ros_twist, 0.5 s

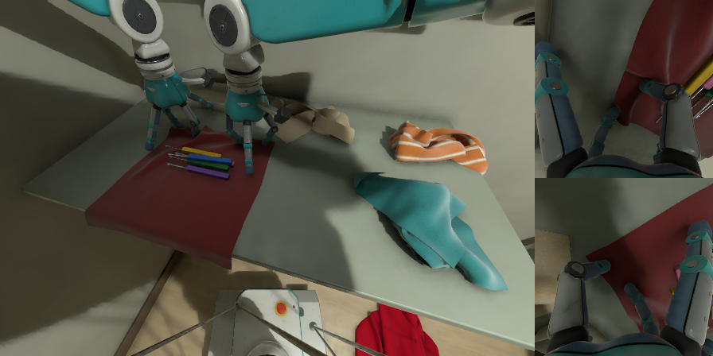R 469 39 782, 0 0 -100, -4 100 0, 30, tips 0 -33 123, 93 0 111, 0 10 117, -94 0 110. L 519 205 783, 1 0 -100, -55 -84 0, 41, tips 0 37 124, 95 0 110, 0 -18 120, -93 0 111. Base. Head 0 52. Camera 151 0 1055, 62 0 -79, 0 -100 0

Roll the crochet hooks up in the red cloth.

right_twist: {linear: {x: -0.001, y: 0.008, z: 0.000}, angular: {x: 0.00, y: 0.00, z: 0.00}}
right_gripper: {position: 0.035}
right_thumb: {thumb_x: 0.000, thumb_y: -0.011, thumb_z: 0.013}
right_index: {index_x: 0.010, index_y: 0.000, index_z: -0.008}
right_middle: {middle_x: 0.000, middle_y: 0.082, middle_z: 0.048}
right_ring: {ring_x: -0.011, ring_y: 0.000, ring_z: -0.010}
left_twist: {linear: {x: -0.003, y: -0.007, z: 0.000}, angular: {x: 0.00, y: 0.00, z: 0.00}}
left_gripper: {position: 0.004}
left_thumb: {thumb_x: 0.000, thumb_y: -0.031, thumb_z: -0.002}
left_index: {index_x: 0.011, index_y: 0.000, index_z: -0.009}
left_middle: {middle_x: 0.000, middle_y: -0.041, middle_z: 0.029}
left_ring: {ring_x: -0.006, ring_y: 0.000, ring_z: -0.004}
cmd_vel: {linear: {x: 0.000, y: 0.000}, angular: {z: 0.000}}
head: {pan: 0.00, tilt: 0.00}
